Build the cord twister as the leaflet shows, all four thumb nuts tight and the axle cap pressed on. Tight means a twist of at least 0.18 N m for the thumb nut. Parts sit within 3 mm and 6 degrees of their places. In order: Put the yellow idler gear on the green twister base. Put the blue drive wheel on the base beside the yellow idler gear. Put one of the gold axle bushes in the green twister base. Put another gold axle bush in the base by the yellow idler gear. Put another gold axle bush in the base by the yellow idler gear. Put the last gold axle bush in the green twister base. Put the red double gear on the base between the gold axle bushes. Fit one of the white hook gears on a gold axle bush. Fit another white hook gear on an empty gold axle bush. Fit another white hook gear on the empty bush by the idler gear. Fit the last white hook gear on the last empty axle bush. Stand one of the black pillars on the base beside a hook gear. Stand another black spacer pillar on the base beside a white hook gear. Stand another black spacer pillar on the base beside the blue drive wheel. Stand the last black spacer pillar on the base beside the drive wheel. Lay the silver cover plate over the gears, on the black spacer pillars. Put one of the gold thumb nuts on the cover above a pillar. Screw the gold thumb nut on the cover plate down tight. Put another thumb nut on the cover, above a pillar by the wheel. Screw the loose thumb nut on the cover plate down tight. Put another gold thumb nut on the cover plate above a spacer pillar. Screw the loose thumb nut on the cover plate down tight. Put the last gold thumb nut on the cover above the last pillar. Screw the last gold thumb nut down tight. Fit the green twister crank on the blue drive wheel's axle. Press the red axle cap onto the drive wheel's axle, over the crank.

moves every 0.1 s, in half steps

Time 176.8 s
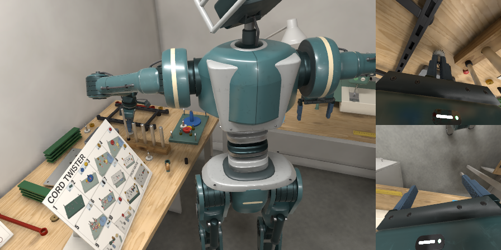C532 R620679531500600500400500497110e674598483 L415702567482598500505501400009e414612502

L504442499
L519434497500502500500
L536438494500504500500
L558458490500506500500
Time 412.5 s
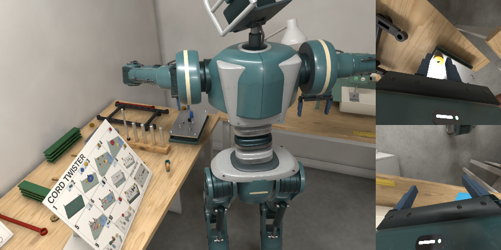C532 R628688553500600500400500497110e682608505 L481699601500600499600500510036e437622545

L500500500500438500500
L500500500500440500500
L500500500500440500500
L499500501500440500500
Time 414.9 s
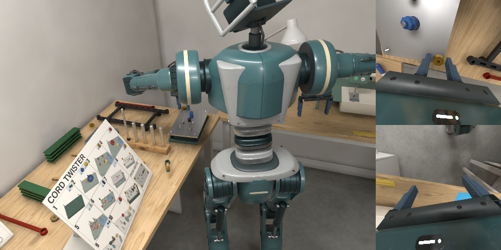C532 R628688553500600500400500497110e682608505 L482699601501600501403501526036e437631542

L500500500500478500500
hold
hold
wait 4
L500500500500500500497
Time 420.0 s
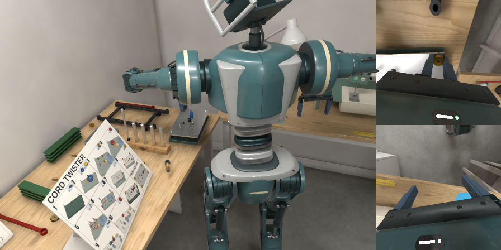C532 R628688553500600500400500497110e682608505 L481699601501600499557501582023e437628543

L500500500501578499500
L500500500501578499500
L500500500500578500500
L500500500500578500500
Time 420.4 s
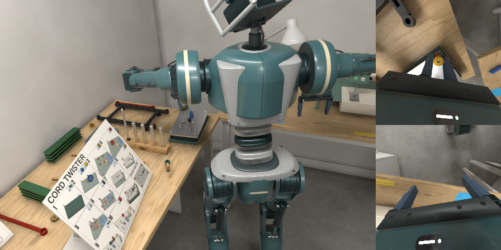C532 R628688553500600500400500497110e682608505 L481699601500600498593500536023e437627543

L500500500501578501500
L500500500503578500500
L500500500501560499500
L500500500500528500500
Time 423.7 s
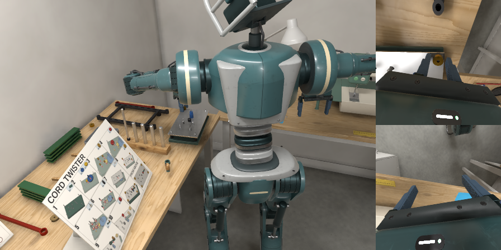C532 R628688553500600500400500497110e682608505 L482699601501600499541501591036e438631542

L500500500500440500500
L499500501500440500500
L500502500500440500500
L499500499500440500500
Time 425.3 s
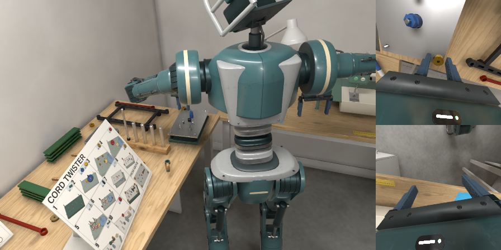C532 R628688553500600500400500497110e682608505 L482699601502600501402501521036e439638539

L500500500500496500500
L500500500
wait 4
L500500500500500500497
hold
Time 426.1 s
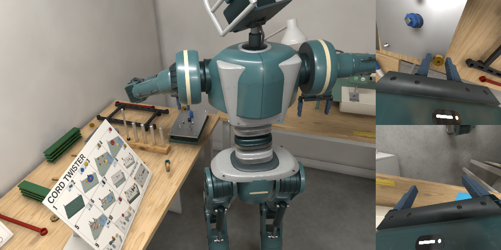C532 R628688553500600500400500497110e682608505 L482699601502600501402501521033e439638539

L500500500500500500497
hold
L500500500500500500497
hold
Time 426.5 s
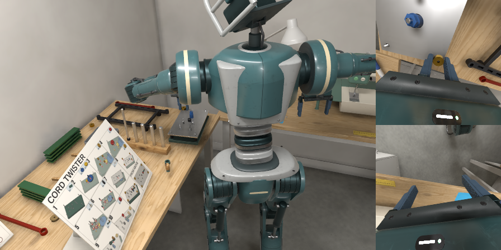C532 R628688553500600500400500497110e682608505 L482699601502600501402501521027e439638539

L500500500500500500497
hold
L500500500499500499497
hold
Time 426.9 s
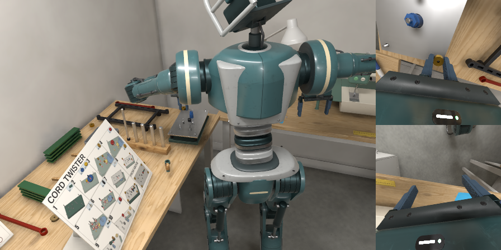C532 R628688553500600500400500497110e682608505 L482699601502600501402502521023e439638539

L500500500500500500497
hold
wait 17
L500500500500518500500
L500500500500550500500
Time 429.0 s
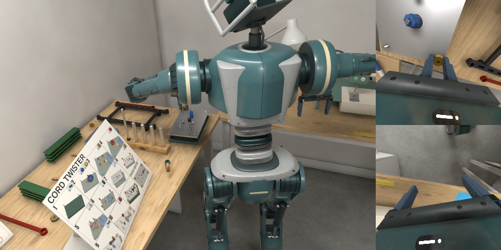C532 R628688553500600500400500497110e682608505 L482699601502600501404502526023e439638539

L500500500500570500500
L500500500500576500500
L500500500500578500500
L500500500500580500500
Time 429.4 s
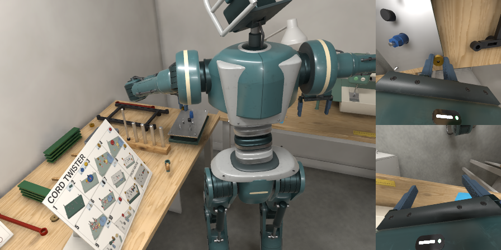C532 R628688553500600500400500497110e682608505 L482699601502600499432502573023e439637540

L500500500503580500500
L501500501503578500500
L501500501500578500500
L500500500500578500500
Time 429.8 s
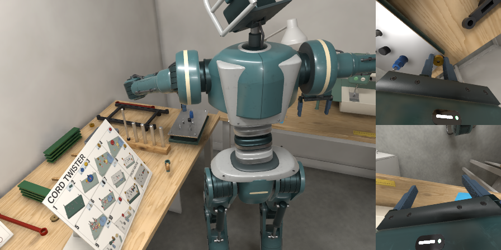C532 R628688553500600500400500497110e682608505 L482699601502600499485501599023e438635541

L500500500500580500500
L500500500500578500500
L501500501500578500500
L501500501501580499500
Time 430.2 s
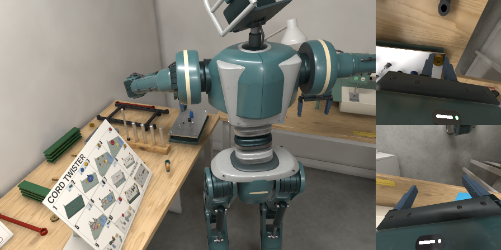C532 R628688553500600500400500497110e682608505 L481699601501600498544501590023e438633541

L501500501501580499500
L500500500501578501500
L500500500501578501500
L500500500501578499500
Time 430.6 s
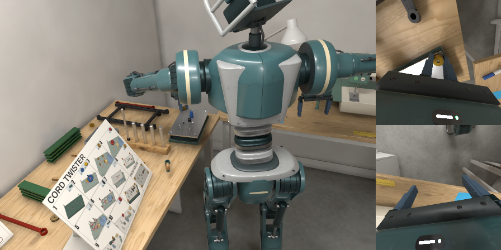C532 R628688553500600500400500497110e682608505 L481699601500600499587501549023e438632542

L500500500501578499500
L500500500500578500500
L500500500500578500500
L500500500500562500500
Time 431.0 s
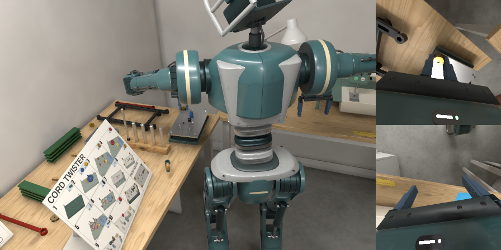C532 R628688553500600500400500497110e682608505 L481699601500600499600500492023e437631542

L500500500500528500500
hold
hold
L500500500500500500513
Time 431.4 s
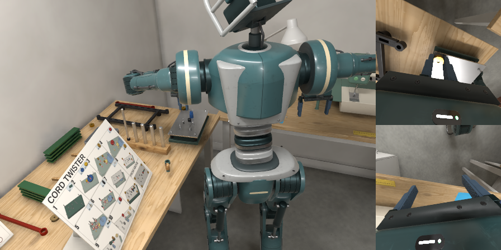C532 R628688553500600500400500497110e682608505 L481699602500600499598500479023e437631542

hold
hold
hold
hold
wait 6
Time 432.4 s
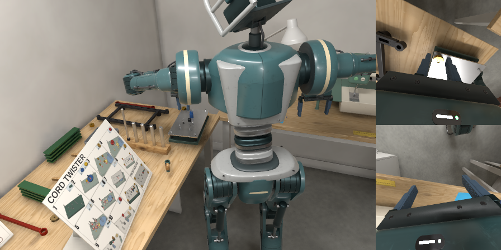C532 R628688553500600500400500497110e682608505 L481699602500600499598500479036e437631542

L500500500500486500500
L500500500500462500500
L500500500500444500500
L500500500500440500500
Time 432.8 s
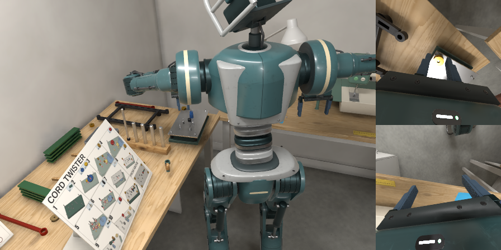C532 R628688553500600500400500497110e682608505 L481699601500600499599500510036e437631542

L500500500500440500500
L501500499500440500500
L501500499500440500500
L500500500500440500500
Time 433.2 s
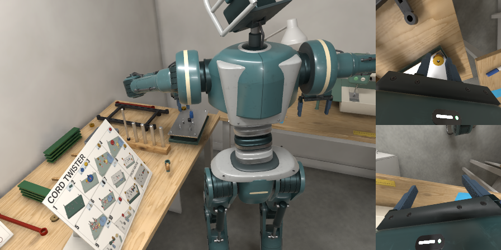C532 R628688553500600500400500497110e682608505 L481699601500600499585500553036e438633541

L499500501499440499500
L500500500499438499500
L500500500499438501500
L500500500499440501500
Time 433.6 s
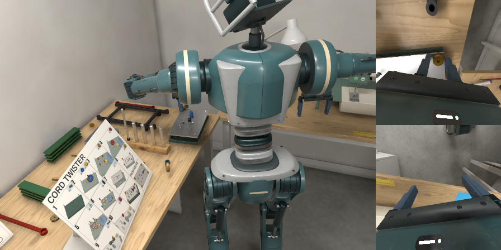C532 R628688553500600500400500497110e682608505 L481699601501600499551501586036e438635541

L500502500500440500500
L500500500500440500500
L500500500500440500500
L500500500500440500500
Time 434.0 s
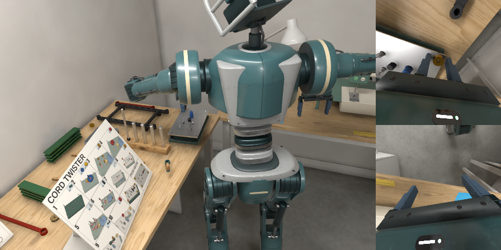C532 R628688553500600500400500497110e682608505 L482699601502600499507501600036e439637540

L501500501500440500500
L501500501500440500500
L500500500500440500500
L500500497499440499500
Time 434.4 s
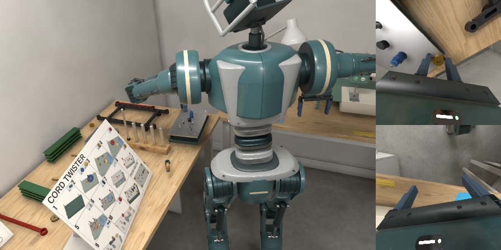C532 R628688553500600500400500497110e682608505 L482699601502600500462501592036e439639539

L500500500499438499500
L500500500500440500500
L500500500499440501500
L500500500499440501500
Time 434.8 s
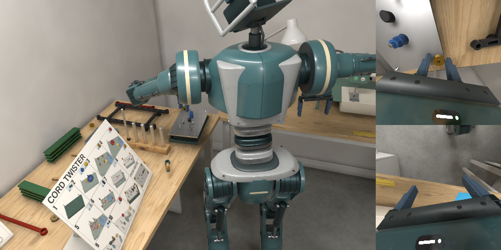C532 R628688553500600500400500497110e682608505 L482699601502600500425501566036e440641539

L499500501500438500500
L499500499500440500500
L500500500500440500500
L500500500500454500500
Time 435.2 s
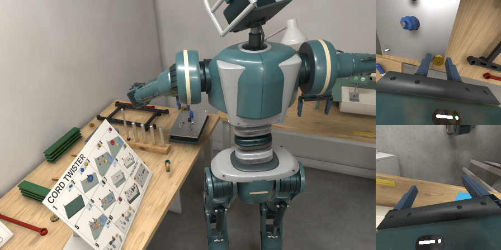C532 R628688553500600500400500497110e682608505 L482699602502600501403501526036e441643538

L500500500500478500500
hold
hold
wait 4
L500500500500500500497
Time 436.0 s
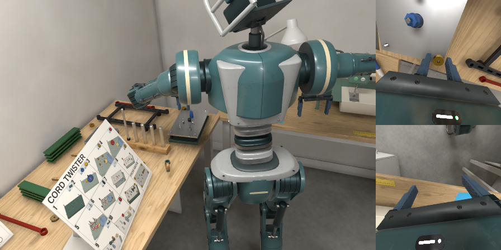C532 R628688553500600500400500497110e682608505 L482699601502600501402501521036e441644538

hold
L500500500500500500497
hold
L500500500500500500497
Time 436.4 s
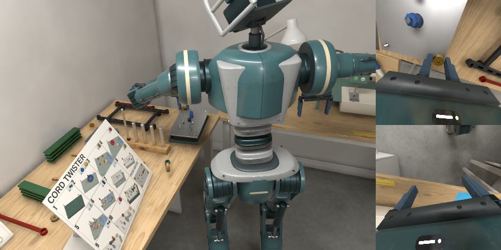C532 R628688553500600500400500497110e682608505 L482699601502600501402501521030e441644538

hold
L500500500500500500497
hold
L500500500500500500497
hold
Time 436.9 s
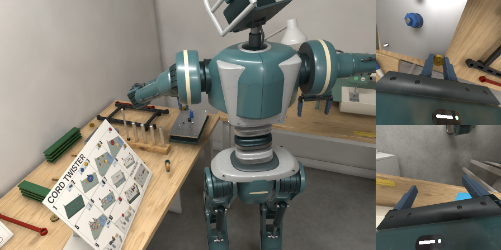C532 R628688553500600500400500497110e682608505 L482699602501600501402501521023e441644538

L500500500500500500497
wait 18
L500500500500518500500
L500500500500550500500
L500500500500572500500
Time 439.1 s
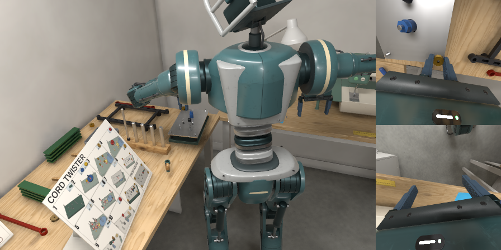C532 R628688553500600500400500497110e682608505 L482699601502600501410501544023e441643538

L500500500500578500500
L500500500500578500500
L500500500500578500500
L500500500501578499500
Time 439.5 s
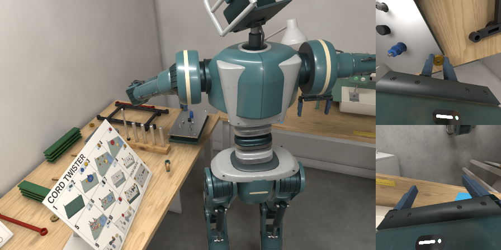C532 R628688553500600500400500497110e682608505 L482699601502600500451501587023e440641539

L500500500501578499500
L500500500500578500500
L500500500501578501500
L500500500501576501500
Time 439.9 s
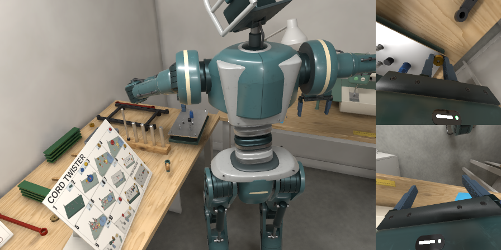C532 R628688553500600500400500497110e682608505 L482699601502600499509501600023e439639539

L500500500500578500500
L500500500500578500500
L500500500500578500500
L500500500500578500500
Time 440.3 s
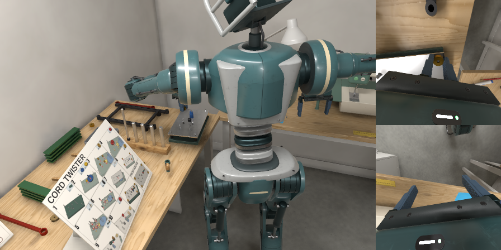C532 R628688553500600500400500497110e682608505 L481699601501600498557501582023e439637540

L500500500501578499500
L500500500501578499500
L500500500501578501500
L500500500501578501500
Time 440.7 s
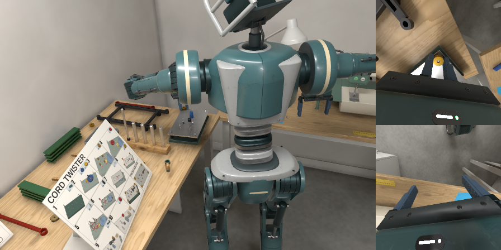C532 R628688553500600500400500497110e682608505 L481699601500600499596500528023e438635541

L500500500500578500500
L500500500500578500500
L500500500501560499500
L500500500501528499500
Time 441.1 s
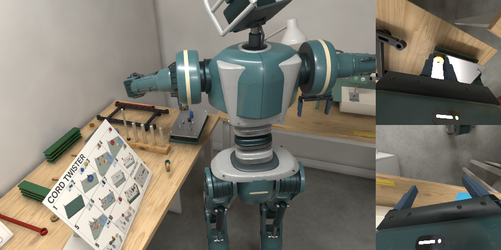C532 R628688553500600500400500497110e682608505 L481699601500600499598500480023e438634541

L500500500500506500500
hold
hold
L500500500500500500513
hold
